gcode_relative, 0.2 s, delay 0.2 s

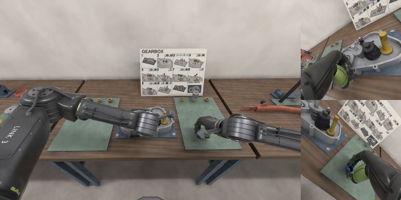R 402 -232 39, 0 0 -100, 99 15 0, 18, tips 15 30 124, 24 63 126, 6 63 125, -10 43 56, -22 42 51. L 423 45 50, 3 2 -100, -90 -43 -4, 0, tips 17 -35 106, 19 -55 108, 7 -44 68, -10 -42 60, -21 -41 55. Base. Head 0 43. Camera 105 -2 537, 73 0 -68, 0 -100 0

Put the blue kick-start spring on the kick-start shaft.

T1 G91 G1 X0.0 Y0.0 Z0.0 A0.0 B0.0 C0.0 S3.5
T2 G91 G1 X-0.9 Y-0.8 Z-2.6
